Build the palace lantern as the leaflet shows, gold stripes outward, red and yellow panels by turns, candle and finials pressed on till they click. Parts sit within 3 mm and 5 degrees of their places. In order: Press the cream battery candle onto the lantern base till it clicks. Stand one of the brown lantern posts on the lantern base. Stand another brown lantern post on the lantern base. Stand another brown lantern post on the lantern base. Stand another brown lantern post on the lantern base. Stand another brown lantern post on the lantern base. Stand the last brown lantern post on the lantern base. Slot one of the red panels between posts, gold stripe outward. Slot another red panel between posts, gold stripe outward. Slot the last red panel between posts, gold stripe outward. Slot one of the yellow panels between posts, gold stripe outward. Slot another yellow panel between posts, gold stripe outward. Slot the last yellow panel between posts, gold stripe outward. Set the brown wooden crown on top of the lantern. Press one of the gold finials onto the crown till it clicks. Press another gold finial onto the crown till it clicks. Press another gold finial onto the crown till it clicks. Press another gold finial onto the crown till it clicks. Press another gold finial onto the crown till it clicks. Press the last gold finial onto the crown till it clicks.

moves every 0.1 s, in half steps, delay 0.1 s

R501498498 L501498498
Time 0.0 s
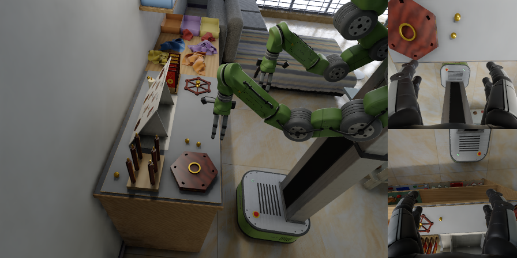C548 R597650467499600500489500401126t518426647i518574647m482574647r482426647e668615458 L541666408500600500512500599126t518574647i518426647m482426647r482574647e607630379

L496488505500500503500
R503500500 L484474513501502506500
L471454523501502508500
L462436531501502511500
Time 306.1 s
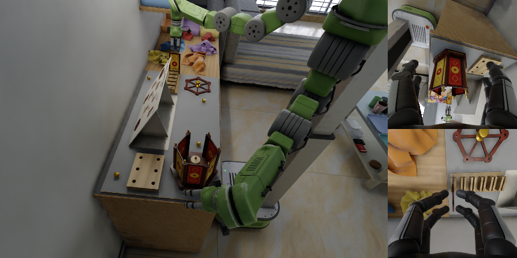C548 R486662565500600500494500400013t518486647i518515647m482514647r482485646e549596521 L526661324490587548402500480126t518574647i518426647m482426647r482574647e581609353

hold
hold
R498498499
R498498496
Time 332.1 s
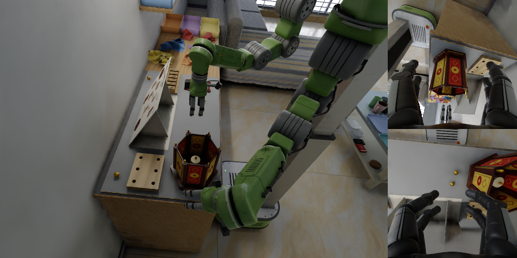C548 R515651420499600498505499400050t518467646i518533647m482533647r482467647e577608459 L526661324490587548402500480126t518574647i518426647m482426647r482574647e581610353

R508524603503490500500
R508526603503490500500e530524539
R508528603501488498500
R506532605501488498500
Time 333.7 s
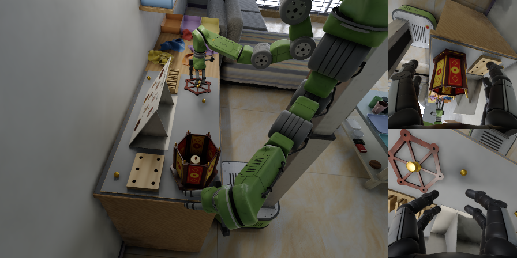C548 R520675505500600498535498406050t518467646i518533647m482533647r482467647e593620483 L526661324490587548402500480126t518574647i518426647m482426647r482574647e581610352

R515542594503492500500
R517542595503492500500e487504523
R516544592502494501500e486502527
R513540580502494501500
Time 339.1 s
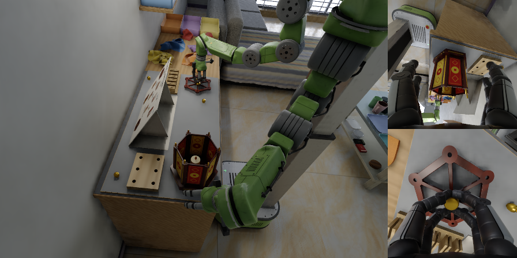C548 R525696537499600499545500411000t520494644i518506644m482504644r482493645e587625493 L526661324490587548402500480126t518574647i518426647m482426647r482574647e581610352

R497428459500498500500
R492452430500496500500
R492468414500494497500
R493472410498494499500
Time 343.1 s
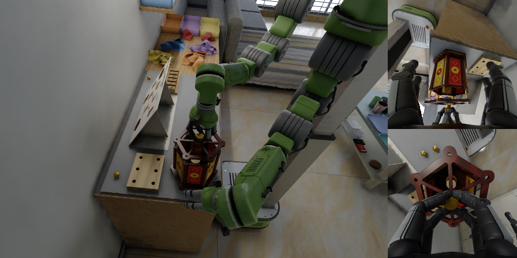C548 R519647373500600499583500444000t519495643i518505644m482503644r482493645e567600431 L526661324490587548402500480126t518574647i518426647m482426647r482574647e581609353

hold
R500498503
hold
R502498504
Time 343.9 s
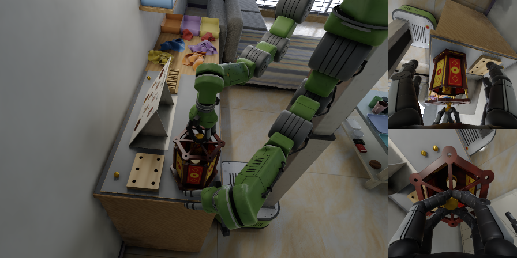C548 R519647373500600499583500444000t519495643i518505644m482503644r482493645e567600431 L526661323490587548402500480126t518574647i518426647m482426647r482574647e581609353

R503508500502500504500
R502506501502502504500
R503506502502502504500
R503506502
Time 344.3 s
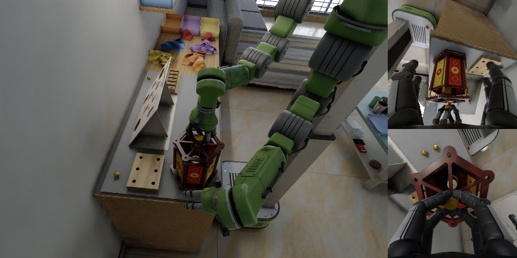C548 R519649373498600501582503443000t519495643i518505644m482503644r482493645e568601430 L526661323490587548402500480126t518574647i518426647m482426647r482574647e581609353

R503504502502500501500
hold
hold
hold
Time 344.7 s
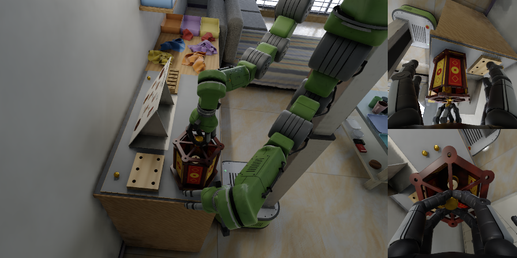C548 R519650373497600502582504443000t519495643i518505644m482503644r482493645e568601430 L526661323490587548402500480126t518574647i518426647m482426647r482574647e581609353

hold
R505496504
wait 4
R502500501
R502502501
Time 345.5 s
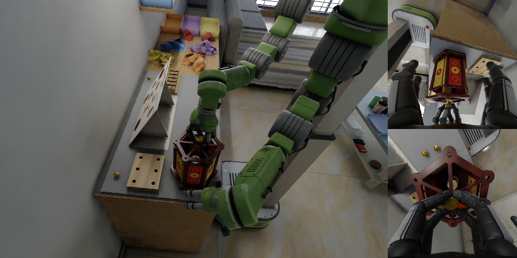C548 R519650373497600502582504443000t519495643i518505644m482503644r482493645e568601430 L526661323490587548402500480126t518574647i518426647m482426647r482574647e581609353

R502502501
R503502502
R503502502
R503504502
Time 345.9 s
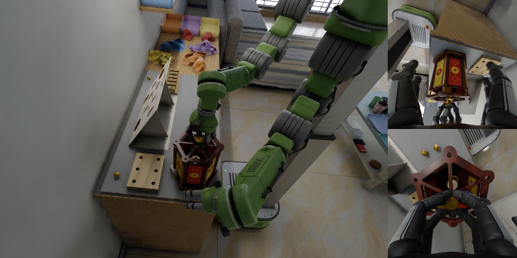C548 R519651373497600502582504443000t519495643i518505644m482503644r482493645e568602430 L526661323490587548402500480126t518574647i518426647m482426647r482574647e581609353

R502502501
R502502501
R502502501
R502502501
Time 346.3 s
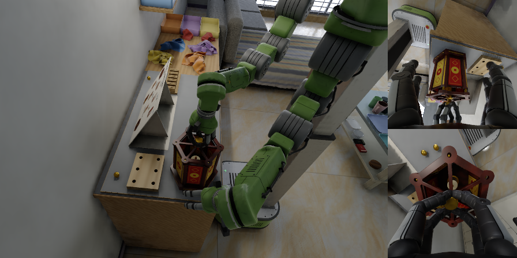C548 R519652372497600502582504443000t519495643i518505644m482503644r482493645e568602430 L526661323490587548402500480126t518574647i518426647m482426647r482574647e581609353

R502502501
R503504502
R503504502
R505504504
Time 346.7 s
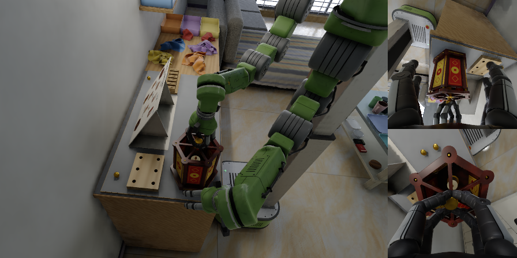C548 R519653372497600502582504443000t519495643i518505644m482503644r482493645e568603430 L526661323490587548402500480126t518574647i518426647m482426647r482574647e581609353

R503504502
R503504502
R503504502
R503506502
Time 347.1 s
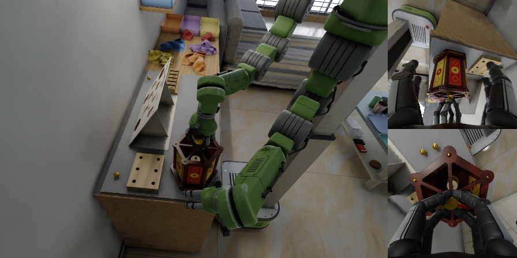C548 R519654372497600502582504443000t519495643i518505644m482503644r482493645e568604430 L526661323490587548402500480126t518574647i518426647m482426647r482574647e581609353

R503506502
R502504501
R504506501
hold
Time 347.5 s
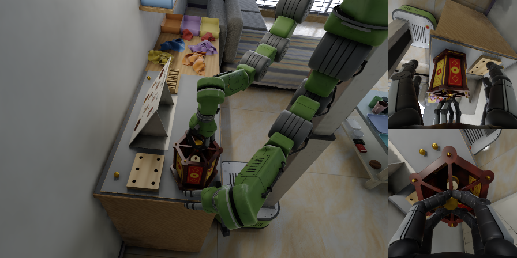C548 R519655372497600502582504443000t519495643i518505644m482503643r482493645e568604430 L526661323490587548402500480126t518574647i518426647m482426647r482574647e581609353

R503498502
hold
Rr500529483
hold
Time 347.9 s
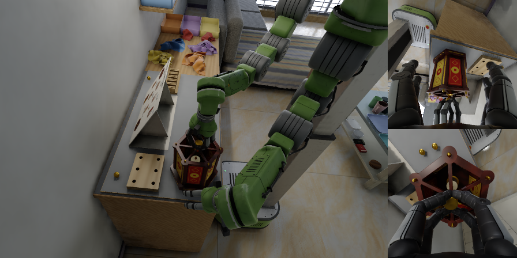C548 R519655372497600502582504443000t519495643i518505644m482503643r482493645e568604430 L526661323490587548402500480126t518574647i518426647m482426647r482574647e581609353

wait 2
Rt499514492i500475485m500477486r500528484
Rt499503497i500488493m500490494r500515492
Rt499485502i500511501m500514502r500491500
Rt499473503i500526502m500529503r500476501
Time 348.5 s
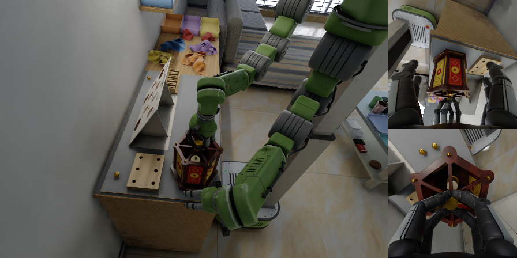C548 R519655372497600502582504443000t519495643i518505644m482503644r482492645e568604430 L526661323490587548402500480126t518574647i518426647m482426647r482574647e581609353

Rt500475503i500530502m500532503r500473502
Rt500482501m500522501r500477501
Rt500494500i500509500m500508500r500491500
Rt500499500i500501500r500498500
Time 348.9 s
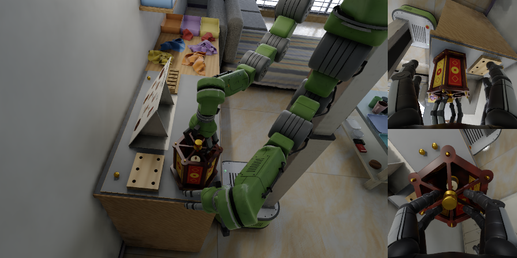C548 R519655372497600502582504443048t518468646i518532646m482532647r482468646e568604430 L526661323490587548402500480126t518574647i518426647m482426647r482574647e581609353

Rr500502500
R503492502
R503486502
R504478501
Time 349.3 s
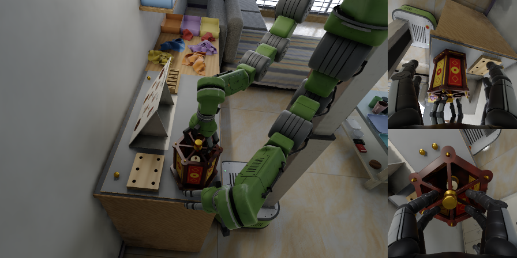C548 R519654372497600502582504443051t518466646i518533646m482533646r482467646e568604430 L526661323490587548402500480126t518574647i518426647m482426647r482574647e581609353

R504474501
R502470501
R500470503
R500476503
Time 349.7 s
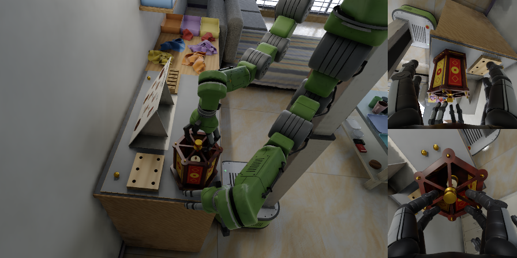C548 R519649372497600502582504443051t518466646i518533646m482533646r482467646e568601430 L526661323490587548402500480126t518574647i518426647m482426647r482574647e581609353

R502484504
hold
R503496502
hold
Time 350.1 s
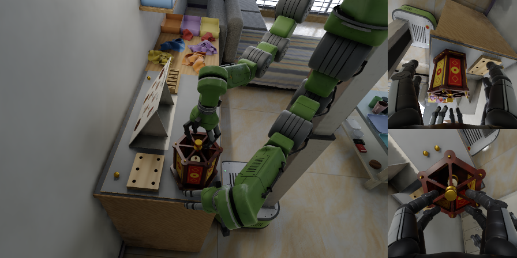C548 R519647372497600502582504443051t518466646i518533646m482533646r482467646e568599430 L526661323490587548402500480126t518574647i518426647m482426647r482574647e581609353

hold
Rr500500501
Rt500494502i500507502m500507502r500493502
Rt500480504i500521504m500520504r500479504
Rt500468502i500533502m500533502r500467501
Rt500470499i500533498m500533498r500467498
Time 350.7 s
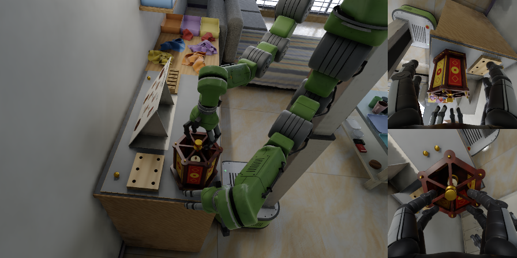C548 R519646372497600502582504443066t518459649i518541649m482541649r482459649e568599429 L526661323490587548402500480126t518574647i518426647m482426647r482574647e581609353

Rt500481497
Rt500488497
hold
Rt500497499
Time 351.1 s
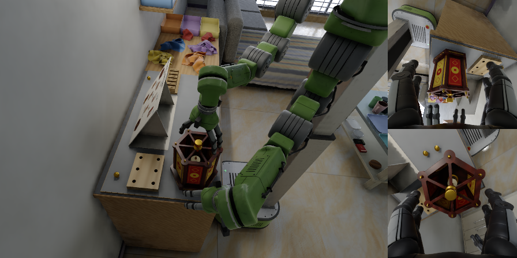C548 R519646372497600502582504443126t518428647i518572647m482573647r482427647e568599429 L526661323490587548402500480126t518574647i518426647m482426647r482574647e581609353

Rt500501500
Re498510496 Le497498498
hold
hold
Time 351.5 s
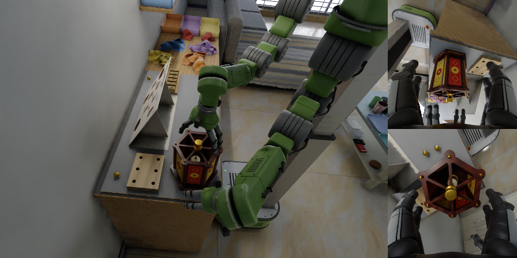C548 R519646372497600502582504443126t518426647i518573647m482573647r482427647e568600429 L526661323490587548402500480126t518574647i518426647m482426647r482574647e581609353

R505498522t500503500i500498500m500498500r500502500
R508500545497502500500t500508500i500492500m500492500r500508500
R506500569496504502500t500512500i500489500m500489500r500511500
R503500587494504501500t500510499i500489499m500489499r500510499
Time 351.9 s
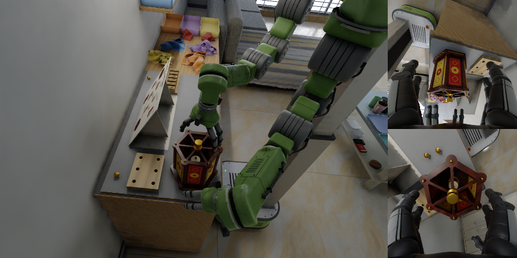C548 R519647376496600501582504443124t518430647i518570647m482570647r482430647e569603433 L526661323490587549402500480126t518574647i518426647m482426647r482574647e581609353

R505500593496504499500t500508499i500490499m500490499r500510499
R505500593497504498500t500506500i500489500m500489500r500510500
R506506589498504499500t500505500i500488500m500488500r500511500
R509514589498504499500t500506500i500488500m500488500r500512500
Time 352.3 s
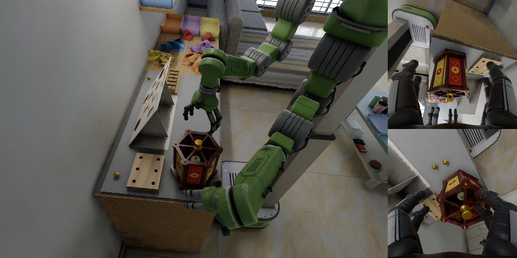C548 R520647394496600497580501440098t518442646i518556646m482556647r482444647e574609447 L526661324490587548402500480126t518574647i518426647m482426647r482574647e581609353

R510518590497504500500t500507500i500488500m500488500r500511500
R513522592499504502500t500508500i500488500m500488500r500511500
R512528591500504500500t500508500i500488500m500488500r500512500
R507530587500504500500t500509500i500488500m500488500r500512500
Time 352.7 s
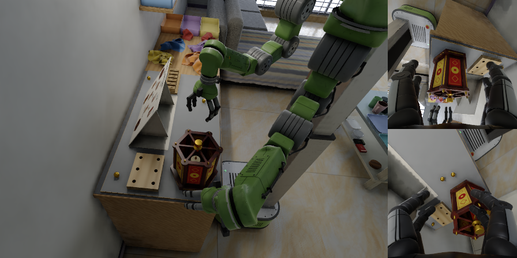C548 R522650413495600494578500438075t518450646i518542647m482542647r482457647e582615460 L526661323490587549402500480126t518574647i518426647m482426647r482574647e581609353

R506532586500504500500t500509500i500495500m500495500r500505500
R508534586500504500500t500510500i500495500m500495500r500505500
R511536586499504502500t500511500i500498500r500504500
R512534584t500505499i500490498m500490498r500511498
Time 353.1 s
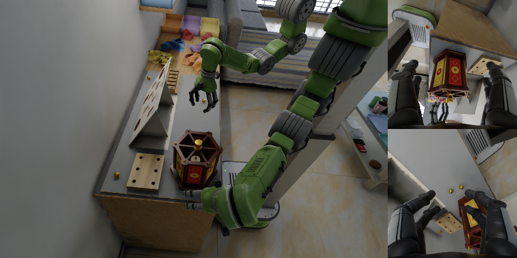C548 R523657431495600493577500436055t518462646i518532647m482532647r482466647e590620470 L526661323490587549402500480126t518574647i518426647m482426647r482574647e581609352

R515534584502504501500t500501500i500499500m500499500r500502500
R514534582502504501500t500501500i500498500m500499500r500502500
R512536581499504502500t500510499i500490498m500490498r500510498
R512538581499504502500t500501500i500502500m500502500r500498500
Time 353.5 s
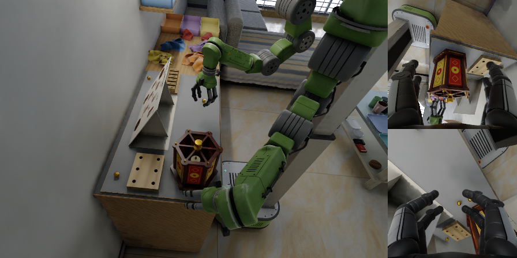C548 R525664449494600493575500434045t518467646i518528646m482528646r482472646e599625476 L527661324490587549402500480126t518574647i518426647m482426647r482574647e581609352

R511536583t500500501
R512532584500504503500
R514534582i500504501
R515540581499504502500
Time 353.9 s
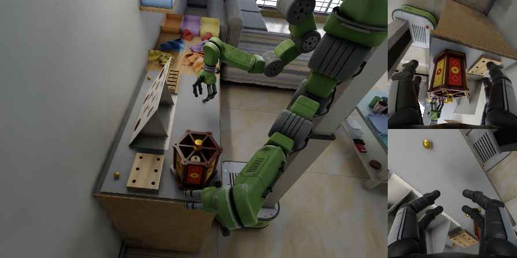C548 R527672466492599491573500432043t518469647i518528646m482528646r482472646e607628479 L526661323490587548402500480126t518574647i518426647m482426647r482574647e581609352

R512546578499504502500
R509550576500504503500
R507554572500504503500
R506554566500504503500
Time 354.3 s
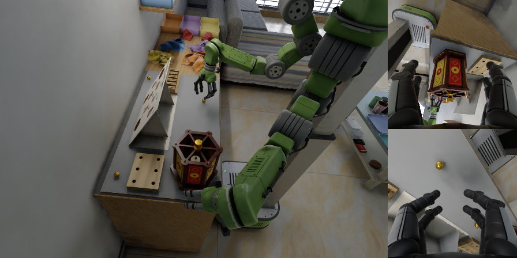C548 R530682483491599490572500430044t518470647i518530647m482529646r482471646e611631479 L527661324490587548402500480126t518574647i518426647m482426647r482574647e581609352

R505546552502504501500
R503534535502504501500
R502518517
R502504507
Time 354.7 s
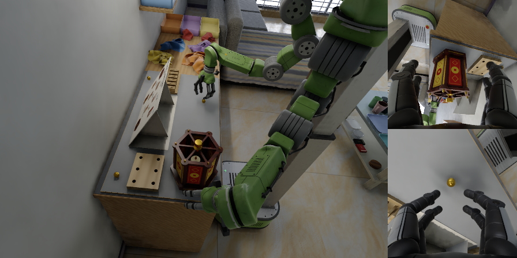C548 R530692494490599490570500428044t518470647i518530647m482529646r482470646e610633478 L526661324490587548402500480126t518574647i518426647m482426647r482574647e581609352

hold
hold
hold
hold
R500500500
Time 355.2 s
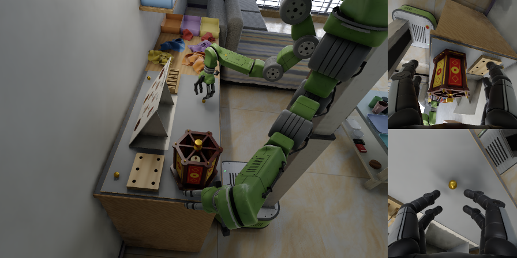C548 R530692494489599490569500428044t518470647i518530647m482529646r482470646e610634478 L526661324490587548402500480126t518574647i518426647m482426647r482574647e581609352

R501502498
hold
hold
hold
R502508501
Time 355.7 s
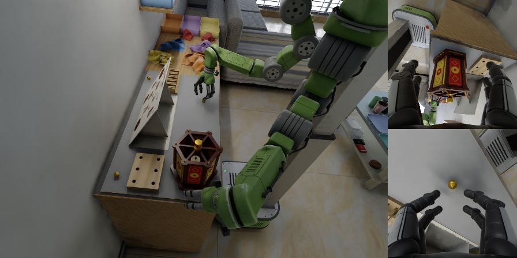C548 R530693494489599490569500428044t518470647i518530647m482529646r482470646e610634478 L526661324490587548402500480126t518574647i518426647m482426647r482574647e581609352

R500516500
R500524500
R500528500
R501530498
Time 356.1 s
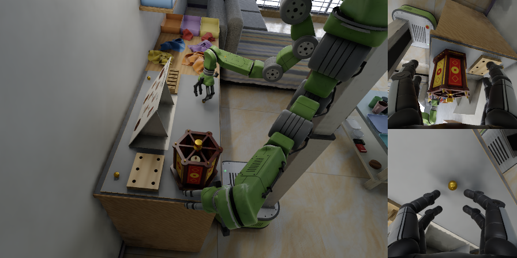C548 R530696494489599490569500428044t518470647i518530647m482529646r482470646e610635478 L526661324490587548402500480126t518574647i518426647m482426647r482574647e581609352

R500526500
R502522501
R503518500
R503516500
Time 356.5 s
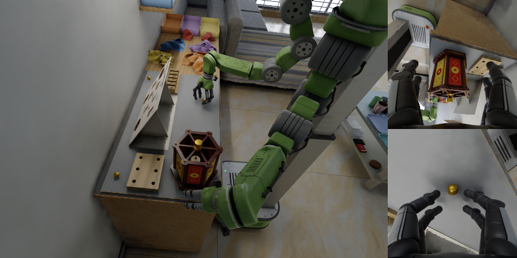C548 R529702494489599490569500428044t518470647i518530647m482529646r482470646e610636478 L526661324490587548402500480126t518574647i518426647m482426647r482574647e581609352

R502510501
R502504501
hold
hold
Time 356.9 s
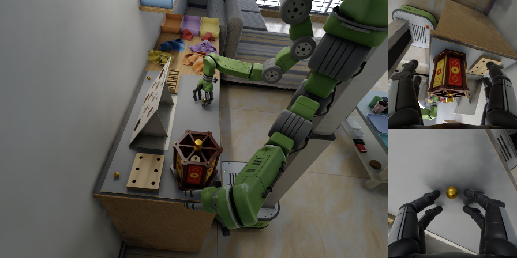C548 R530704493489599490569500428044t518470647i518530647m482529646r482470646e610636478 L526661324490587548402500480126t518574647i518426647m482426647r482574647e581609352

R503500502t500504499i500497500m500498500r500502500
Rt500506499i500495500m500496500r500505500
R503500502t500506500i500495500
Rt500504500i500495500m500496500r500505500
Rt500504500i500495500m500496500r500505500
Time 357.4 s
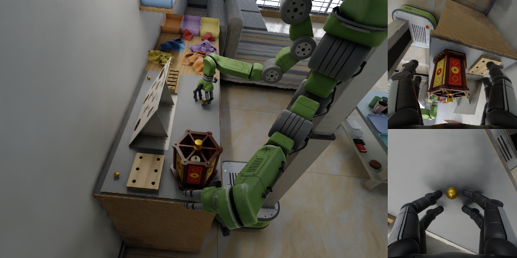C548 R530704494489599490569500428035t518475646i518526647m482526646r482474646e610637478 L526661324490587548402500480126t518574647i518426647m482426647r482574647e581609352

Rt500505500i500495500m500496500
Rt500505500i500495500m500496500r500504500
Rt500505500i500495500m500496500r500504500
Rt500505500i500495500m500496500r500504500
